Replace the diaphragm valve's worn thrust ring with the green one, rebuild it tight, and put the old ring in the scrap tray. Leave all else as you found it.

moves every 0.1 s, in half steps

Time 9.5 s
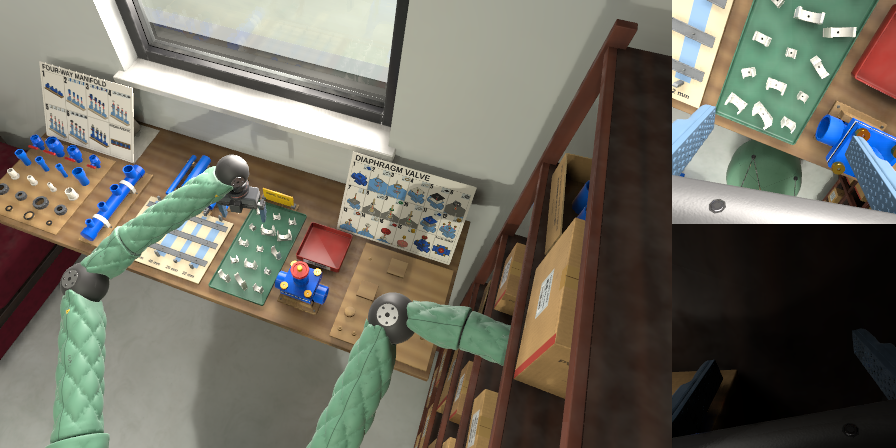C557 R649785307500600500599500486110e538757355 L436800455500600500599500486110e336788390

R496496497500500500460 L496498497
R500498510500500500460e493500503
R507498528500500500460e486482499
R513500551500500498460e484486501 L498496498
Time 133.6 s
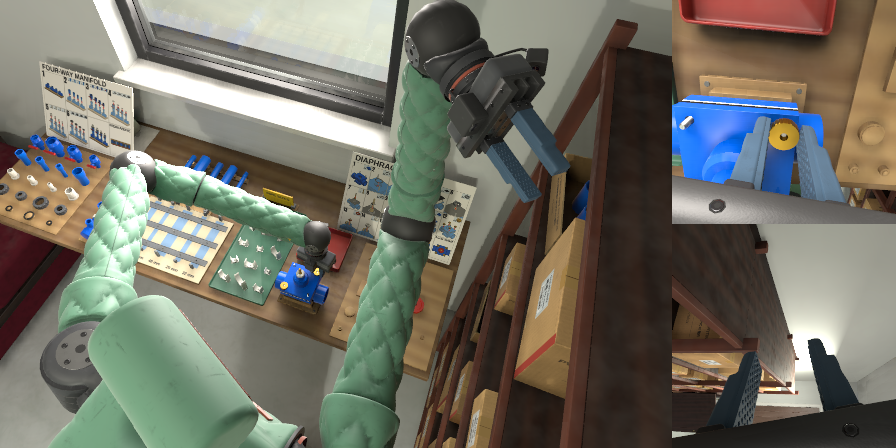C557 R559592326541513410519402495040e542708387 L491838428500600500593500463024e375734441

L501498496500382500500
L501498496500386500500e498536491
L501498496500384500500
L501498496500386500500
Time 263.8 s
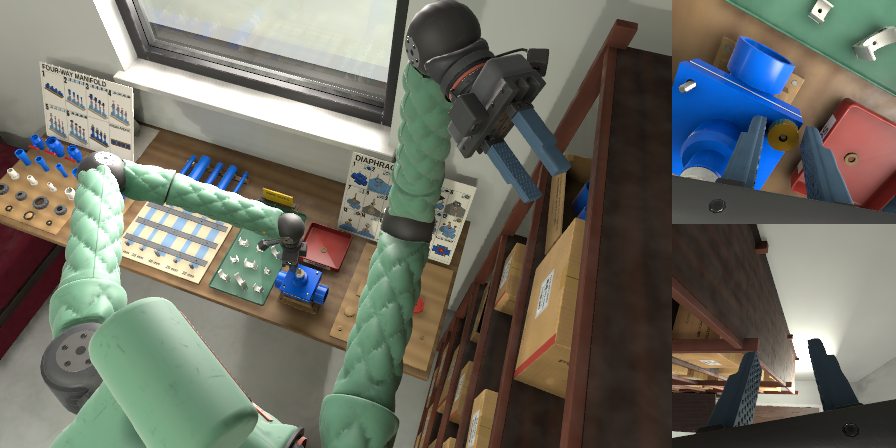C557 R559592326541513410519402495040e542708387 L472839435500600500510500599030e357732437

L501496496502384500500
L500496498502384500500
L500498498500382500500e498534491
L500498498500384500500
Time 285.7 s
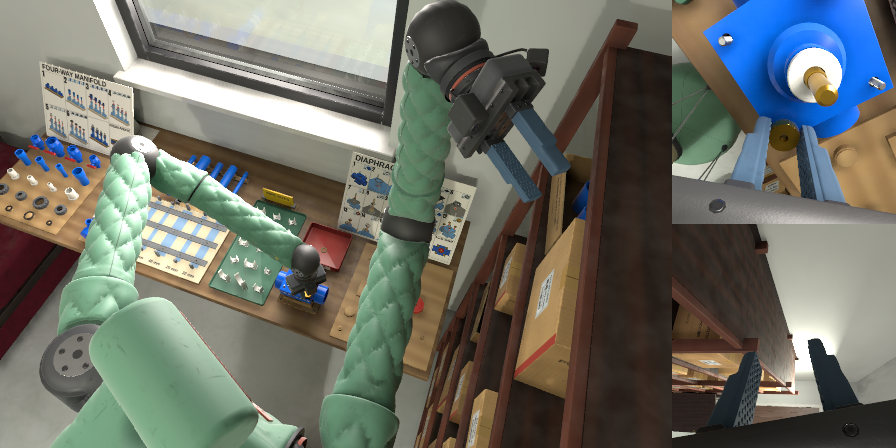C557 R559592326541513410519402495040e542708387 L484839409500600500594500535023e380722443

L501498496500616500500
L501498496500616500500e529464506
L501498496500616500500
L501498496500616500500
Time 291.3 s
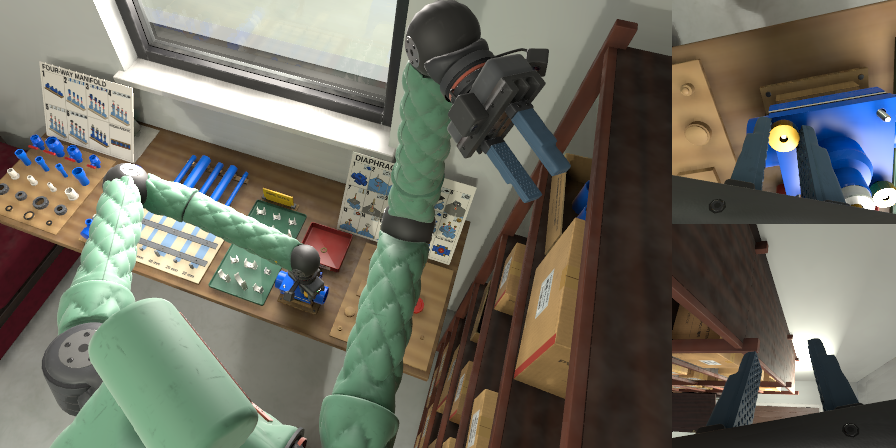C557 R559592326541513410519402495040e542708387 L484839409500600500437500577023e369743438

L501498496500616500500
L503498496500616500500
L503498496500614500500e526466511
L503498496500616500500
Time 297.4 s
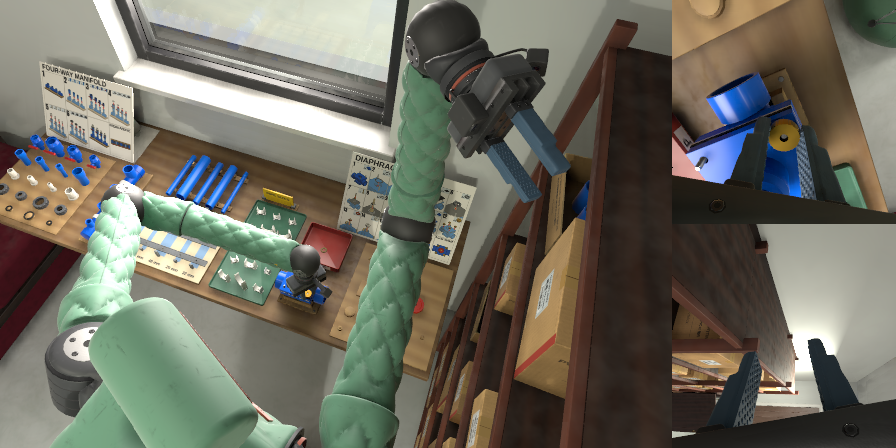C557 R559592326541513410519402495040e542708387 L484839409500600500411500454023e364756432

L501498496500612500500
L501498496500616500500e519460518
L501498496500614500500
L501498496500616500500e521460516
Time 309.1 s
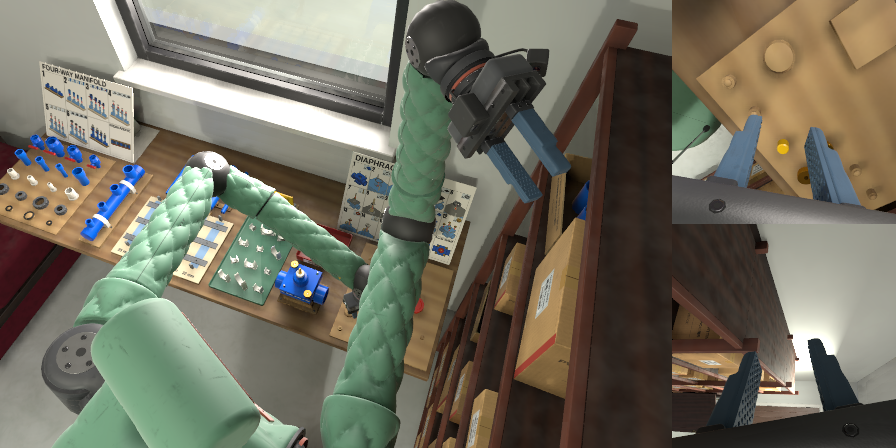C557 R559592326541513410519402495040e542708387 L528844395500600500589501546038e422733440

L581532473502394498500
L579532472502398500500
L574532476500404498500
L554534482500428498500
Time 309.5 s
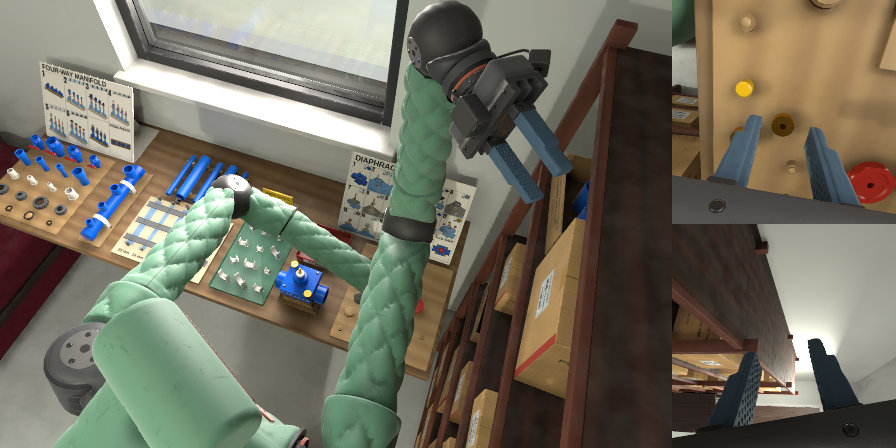C557 R559593326541513410519402495040e542708387 L544852390500600500537500593038e435747434

L531540488500456498500
L511534494502480498500
L502516498
L498504500
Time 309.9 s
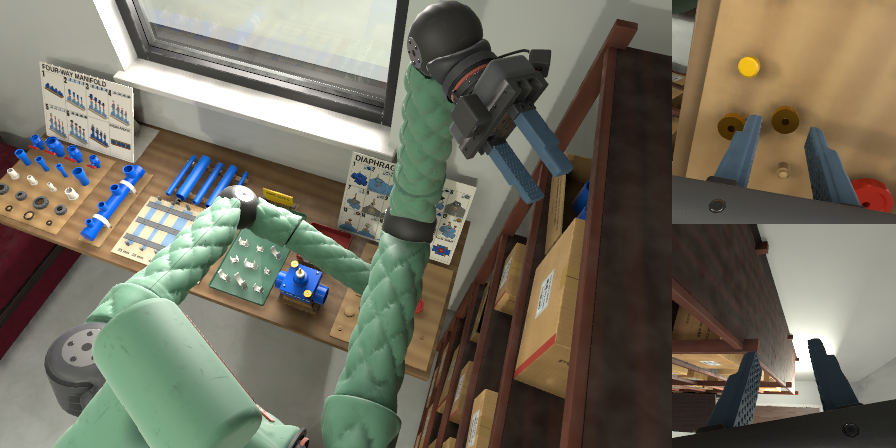C557 R559593326541513410519402495040e542708387 L547858389500600500524500597038e438754430

hold
hold
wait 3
L496496499
hold
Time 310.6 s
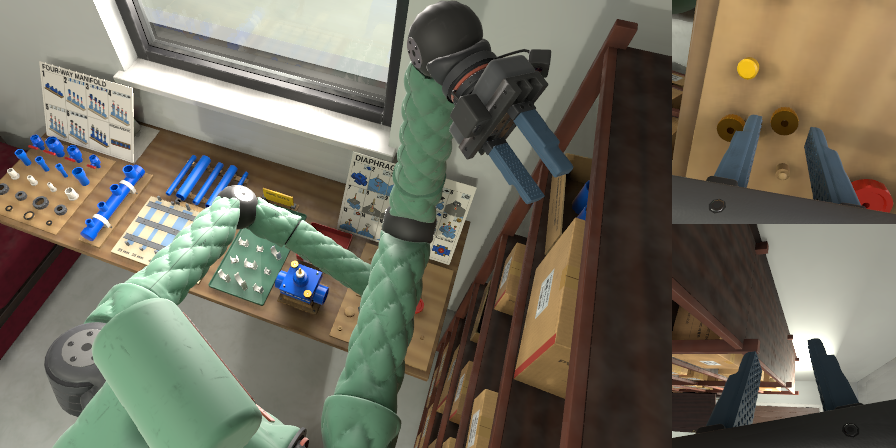C557 R559593326541513410519402495040e542708387 L547858389500600501524499597038e438754430

hold
L498498500
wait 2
L498502498
L498510498
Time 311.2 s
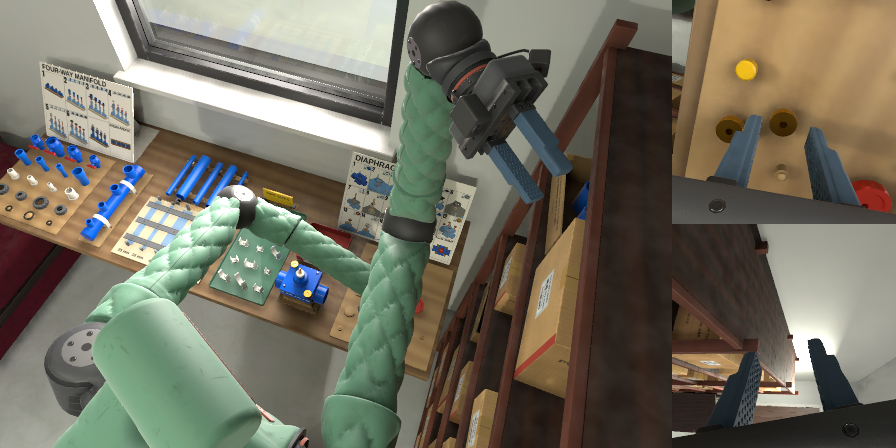C557 R559593326541513410519402495040e542708387 L546858389500600501524499597038e438754430

L498518498
L498524500
L498518500
L498508498500500500477
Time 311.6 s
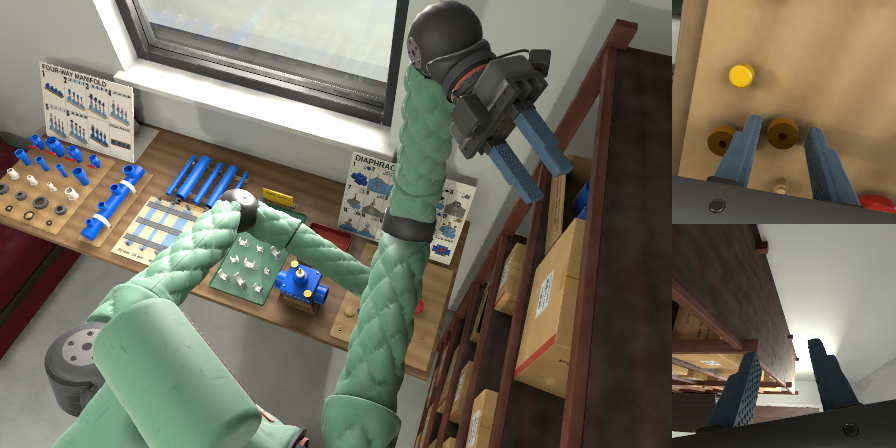C557 R559593326541513410519402495040e542708387 L546863389500600500524500597038e438757429

L500502498
hold
hold
L498496498
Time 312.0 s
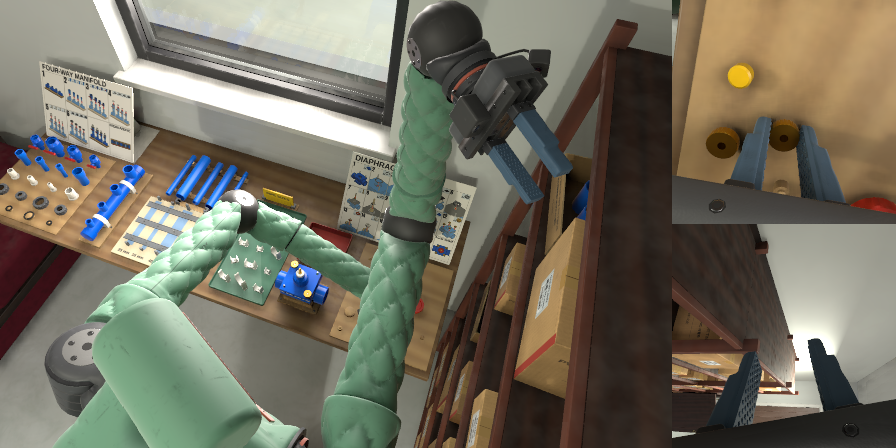C557 R559593326541513410519402495040e542708387 L546864389500600500524500597023e438757429

L498482498
L496460499500496500500
L484450509500480500500e485478513
L468452520500458500500
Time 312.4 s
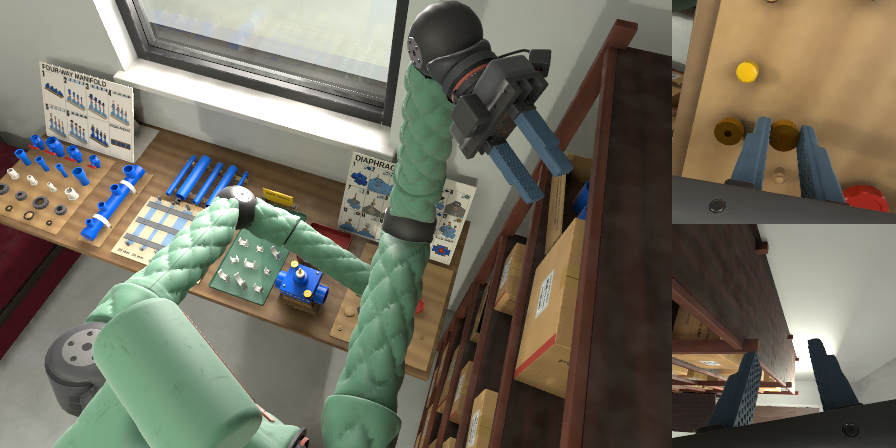C557 R559593326541513410519402495040e542708387 L545857390500600501518499598023e436754431

L449456531500432500500
L433454542500408500500
L425454549498398500500
L425454551500396500500
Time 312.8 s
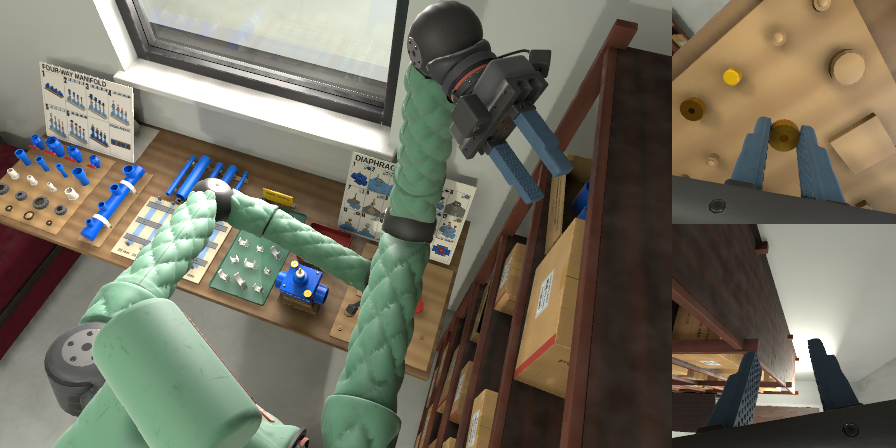C557 R559592326541513410519402495040e542708387 L533848399501600500458500591023e418753436

L425454551500396502500e410502511
L426454547500396502500e411498509
L425452549500394500500e407500505
L425452549500392500500e409504499
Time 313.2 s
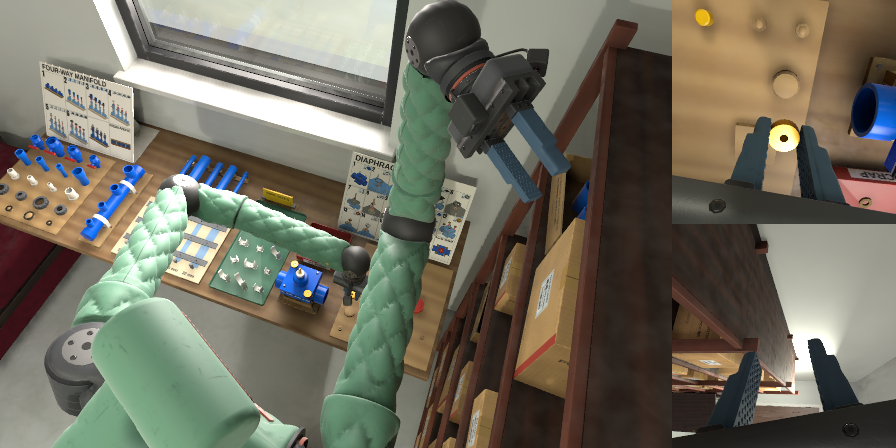C557 R559592326541513410519402495040e542708387 L516839410501600500406500535023e397753438

L428454547500396502500e415502496
L425454549500394502500e416500494
L428460547500396500500e418502490
L428468547500402500500e423504487
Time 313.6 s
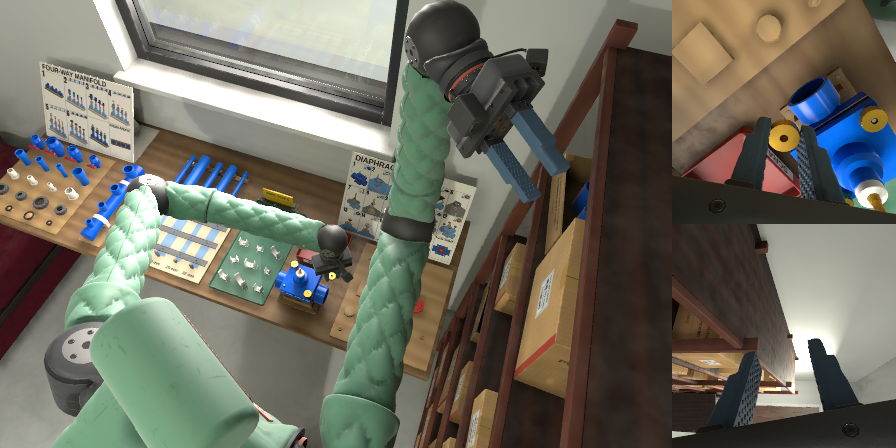C557 R558592326541513410519402495040e542708387 L501830421501600500408500460023e378753437

L439480539500418502500e440508486
L458494529500442502500e461510488
L479502514502468500500e485504495
L495502503e498504498
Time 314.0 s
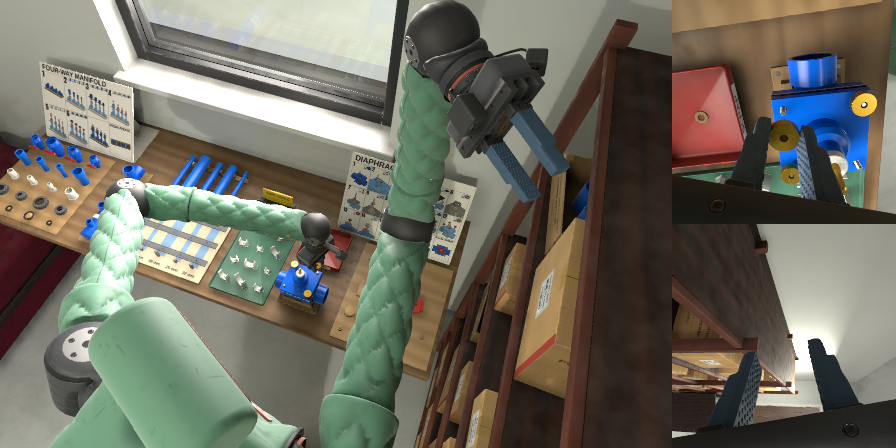C557 R558592326541513410519402495040e543708387 L491828428500600500435500424023e367753434

L500500498
L501500496500500502500
hold
L500496498500500500500
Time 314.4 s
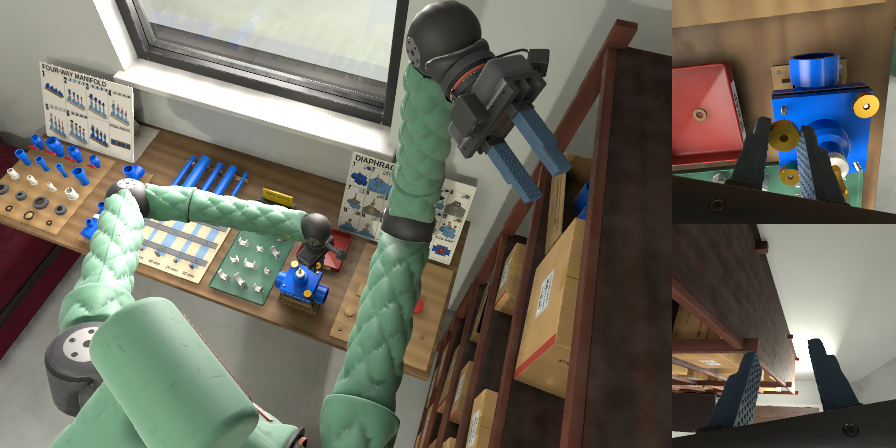C557 R559592326541513410519402495040e542708387 L491829428500600500436500423023e367753434

L500496498
L501508496
L501524496
L500532498
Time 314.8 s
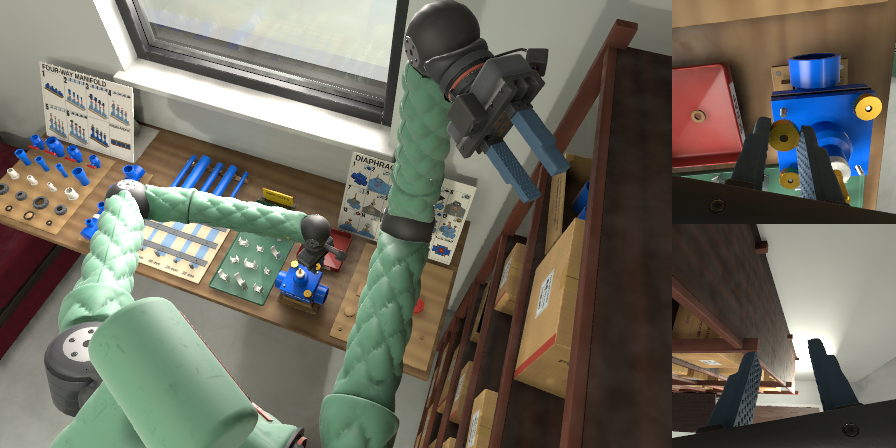C557 R558592326541513410519402495040e542708387 L491830428500600500436500423023e367755434

L500532498
L501526496
L501520496
L501512496
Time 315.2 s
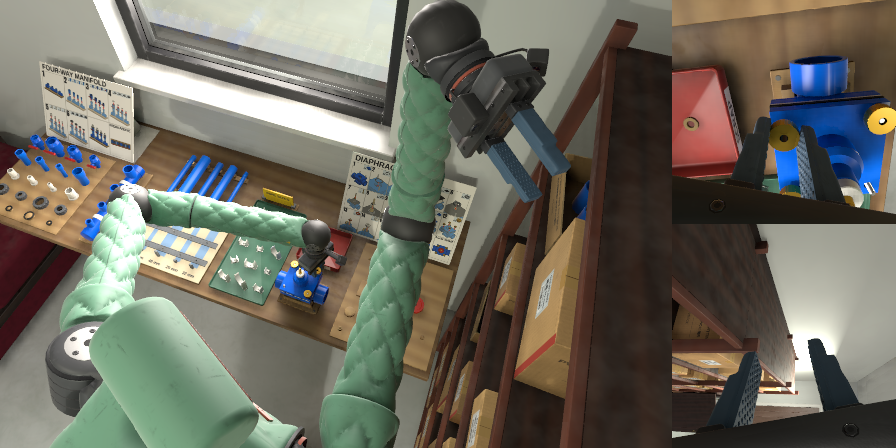C557 R559592326541513410519402495040e542708387 L491837428500600500436500423023e367758433

L500510498
hold
hold
hold
hold
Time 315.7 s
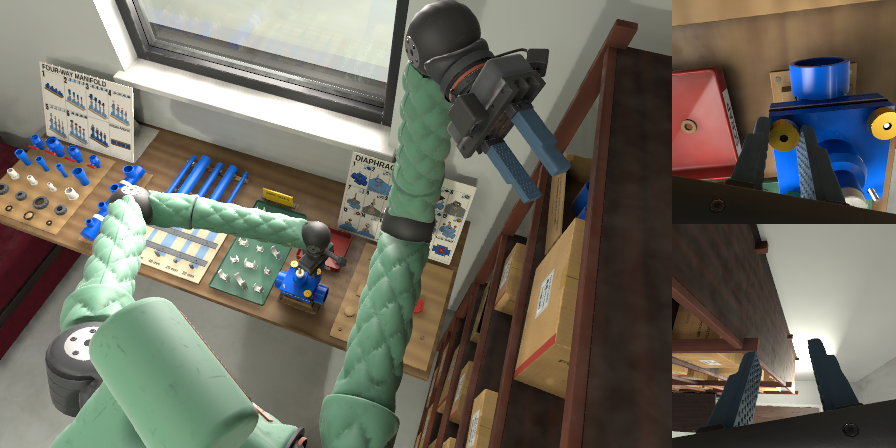C557 R559592326541513410519402495040e542708387 L491839428500600500436500423023e367758432

L500498498500548500500e511486508
L500498498500594500500
L500498498500614500500e515466517
L500498498500614500500
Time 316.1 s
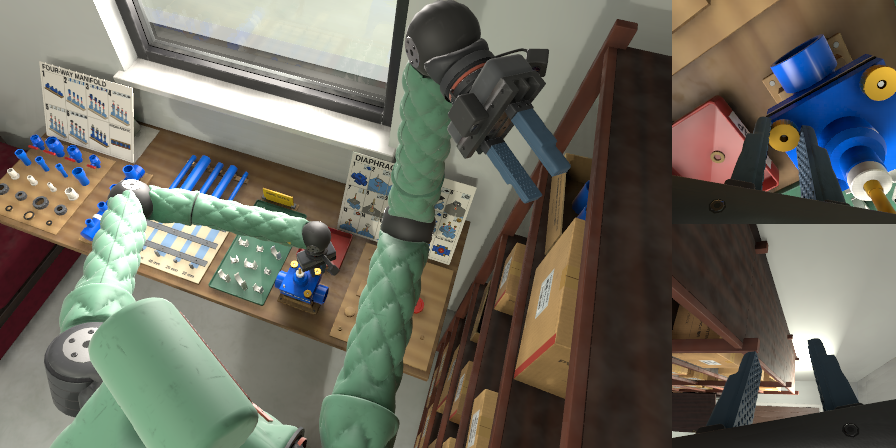C557 R559592326541513410519402495040e542708387 L491839428500600500405500467023e369753435

L500498498500616500500
L500498498500616500500e518468514
L500498498500618500500
L500498498500616500500
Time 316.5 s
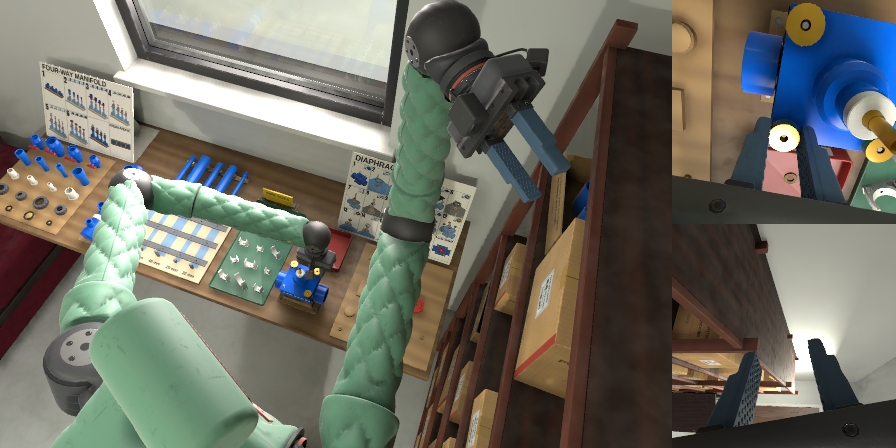C557 R559592326541513410519402495040e542708387 L491839428500600500414500550023e371746438

L500498498500616500500e516470511
L500498498500616500500
L500498498500616500500
L501498496500614500500e518474510
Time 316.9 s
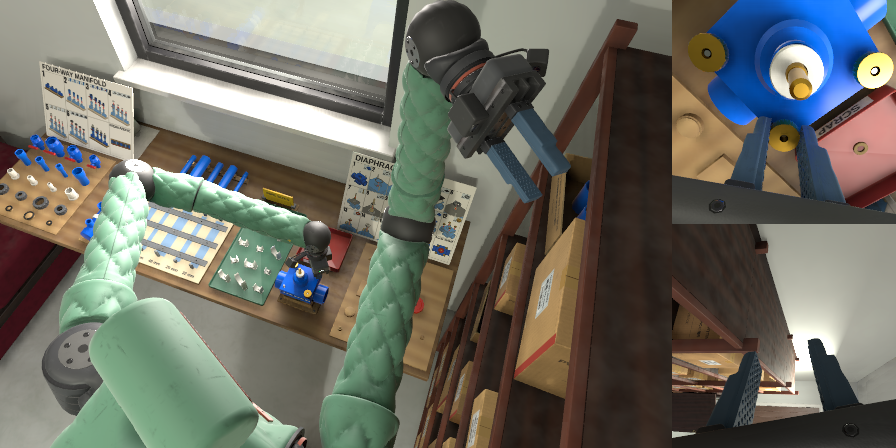C557 R559592326541513410519402495040e542708387 L491839428500600500481500598023e373739440

L501498496500616500500
L501498496500616500500
L501498496500614500500e521474508
L501498496500614500500
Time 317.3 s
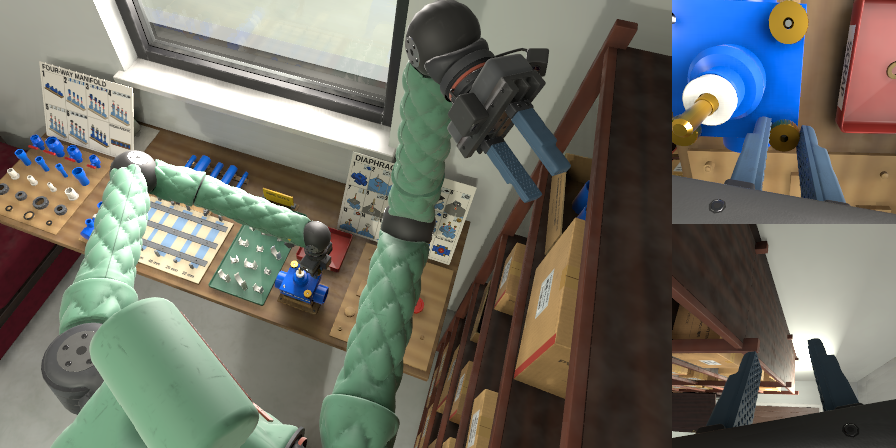C557 R559592327541513410519402495040e542708387 L491839428500600500561500579023e376733442

L501498496500616500500
L501498496500614500500e523476507
L500498498500618500500
L500498498500618500500
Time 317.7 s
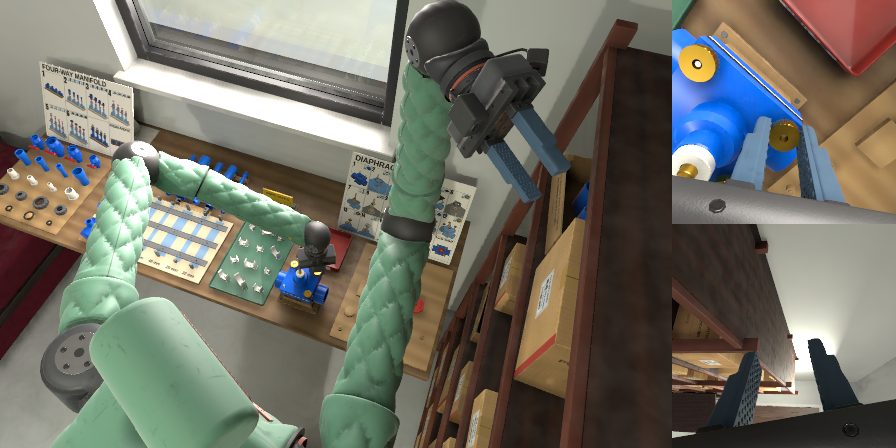C557 R559592326541513410519402495040e542708387 L491839428500600500600500506023e379726443

L500498498500616500500e524482505
L500498498500616500500
L500498498500616500500e524478505
L500498498500614500500
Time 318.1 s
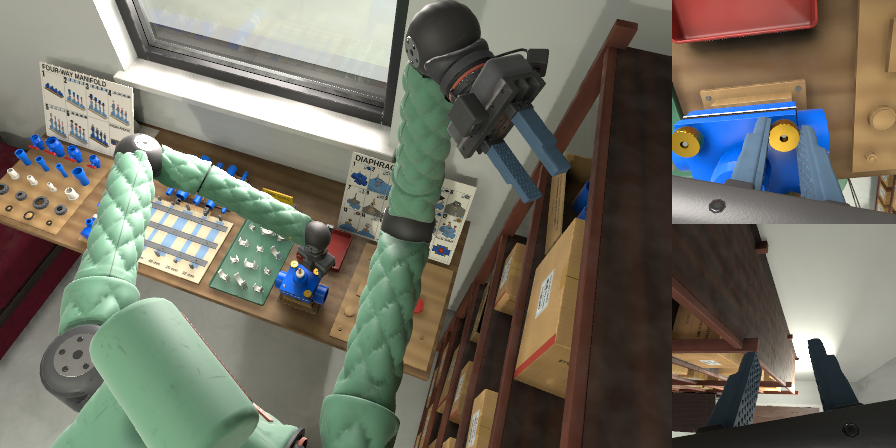C557 R559592326541513410519402495040e542708387 L491839428500600500569500428023e383720444

L500498498502608500500
L498498498502576500500e522488502
L498498498500534500500
hold
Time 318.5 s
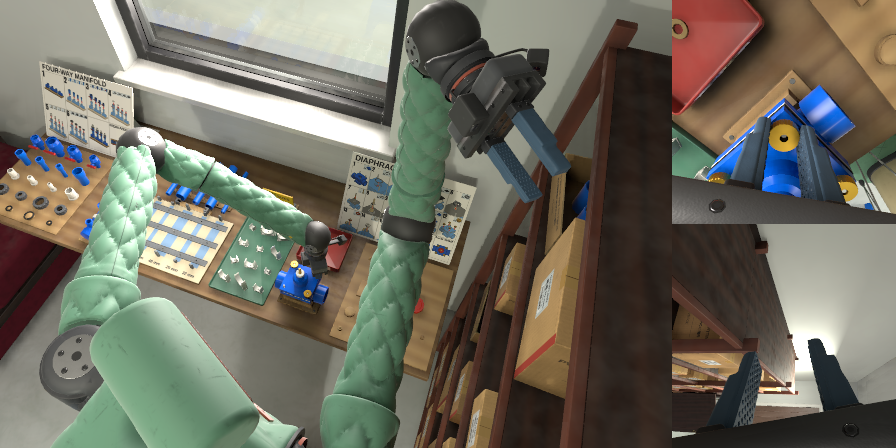C557 R559592326541513410519402495040e542708387 L491839428500600500521500402023e385716444

hold
L500498498500500500514
L501498496500500500508
hold
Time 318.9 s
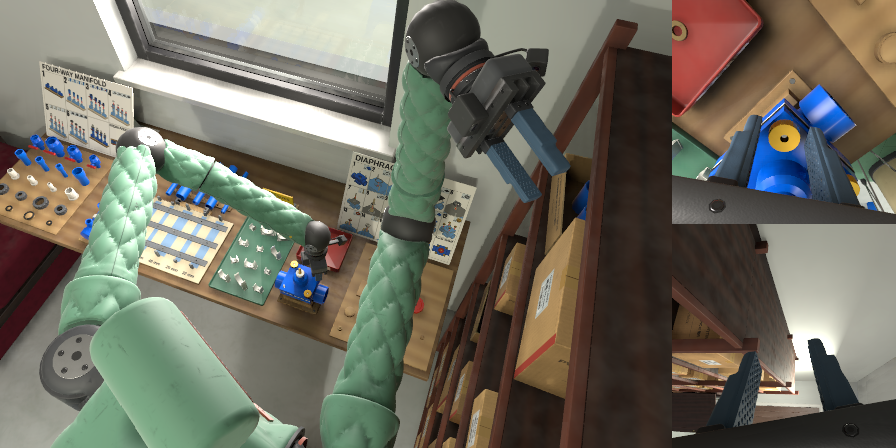C557 R559592326541513410519402495040e542708387 L491839428500600500521500402037e385716444

hold
L500498498
hold
L500498498502498500500
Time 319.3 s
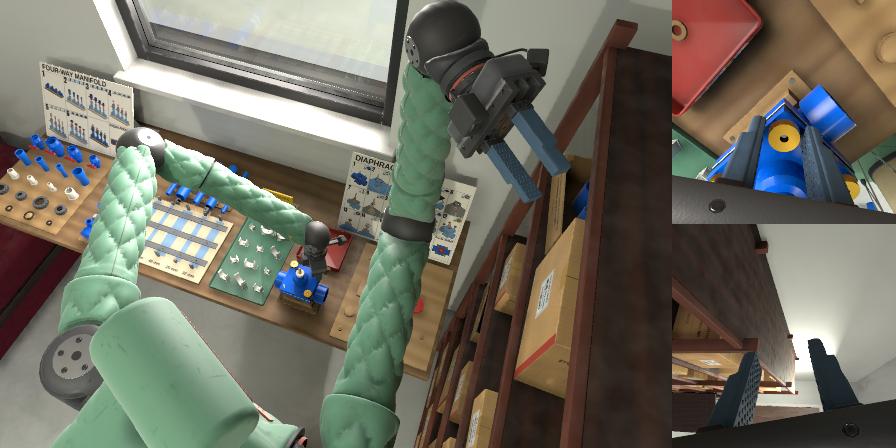C557 R559592326541513410519402495040e542708387 L491839428500600500521500402031e385717444

L501496496502466500500
L501496496500424500500
L498498498500396500500
L500498498500388500500e494530497
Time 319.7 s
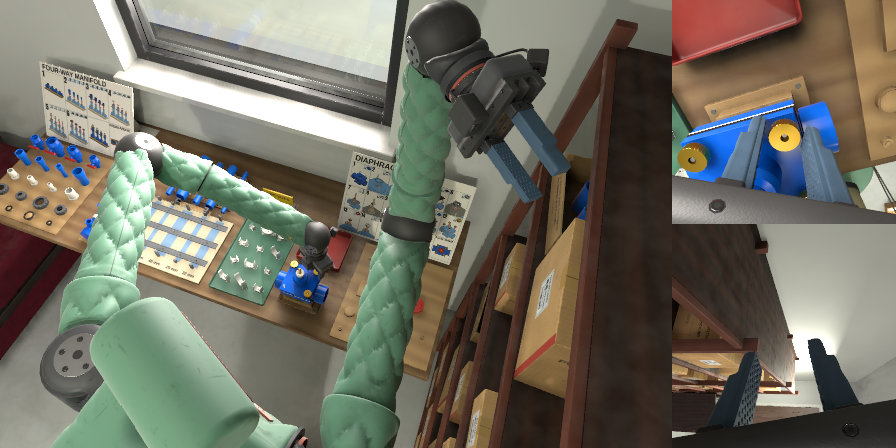C557 R559592326541513410519402495040e542708387 L491839428500600500563500422031e383720444

L501498496500386500500
L502496498500386500500
L500496498500386500500e493536495
L501498496500384500500
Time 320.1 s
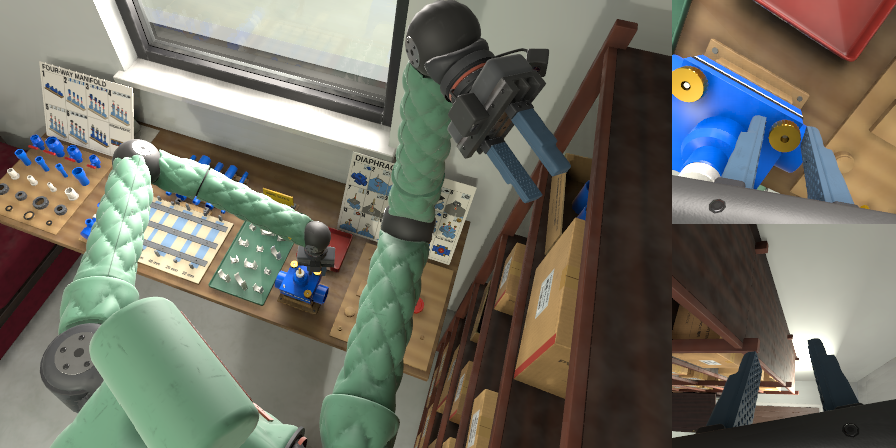C557 R559592326541513410519402495040e542708387 L491839428500600500600500506031e380726443

L501496496500382500500e493534495
L501498496500386500500
L500496498502386500500
L500498498502384500500e493534493
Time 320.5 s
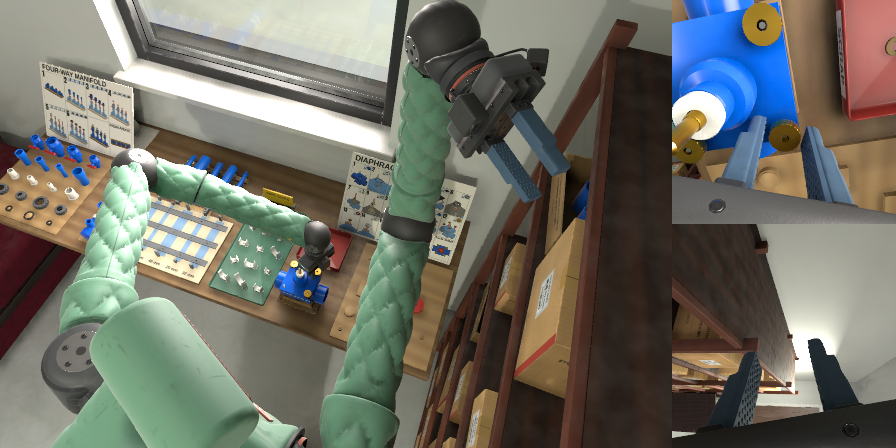C557 R559592326541513410519402495040e542708387 L491839428500600500569500572031e377732442

L500498498500382500500
L501498496500386500500e493534493
L501498496502386500500
L503496496502386500500
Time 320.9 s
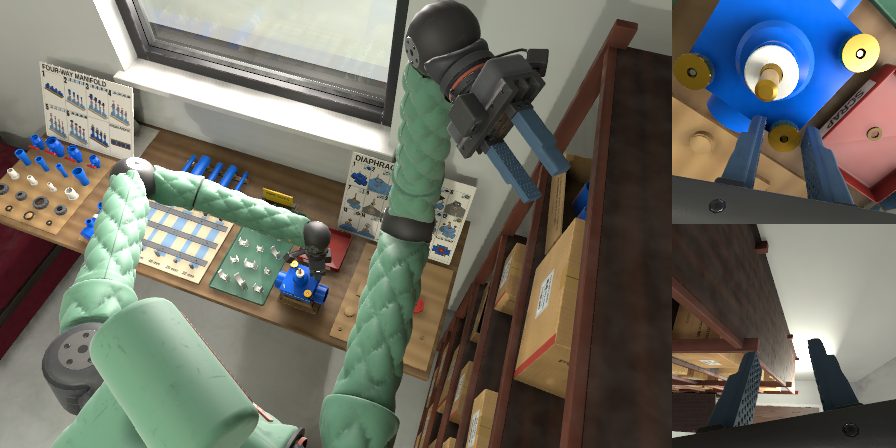C557 R559592326541513410519402495040e542708387 L491839428500600500481500598031e374738440

L500498498500382500500e496532491
L500498498500382500500
L500496498502384500500
L501498496502384500500
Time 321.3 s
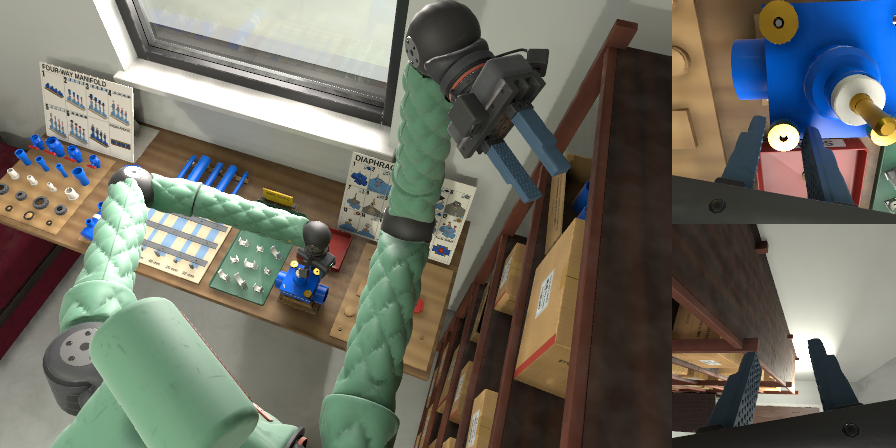C557 R559592326541513410519402495040e542708387 L491839428500600500413500549031e371745438

L501498496500384500500e496536489
L500498498500386500500
L502496498502384500500
L501498496502384500500e498534487
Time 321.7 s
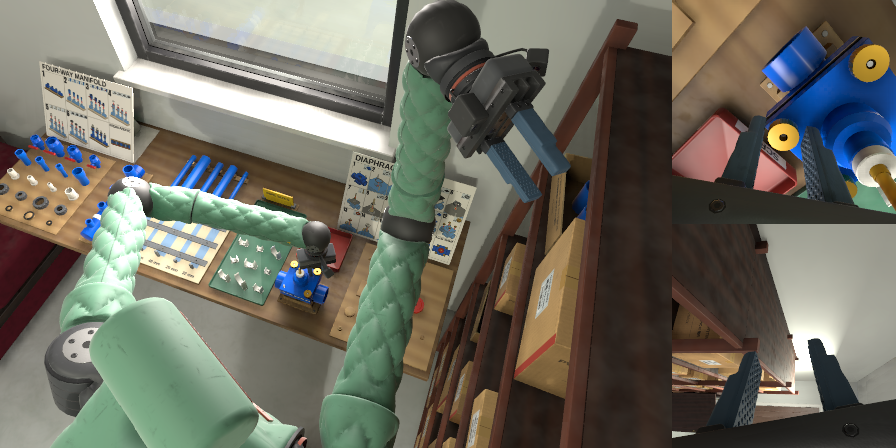C557 R559592326541513410519402495040e542708387 L491839428500600500406500467031e369753435

L501498496500384500500
L500498498500406500484
L501498496500452500500
hold
